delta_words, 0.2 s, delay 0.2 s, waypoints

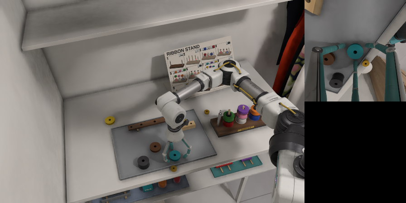R 37 1109 759, 0 100 0, 26 0 -97, 75, tips 0 -44 200, 38 22 200, -38 22 200. Base. Camera 1133, -5 70 71, 100 7 0

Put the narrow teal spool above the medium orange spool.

R down 1 away 1 ccw 1 close 25t500514500i489493500m511493500 B500500500
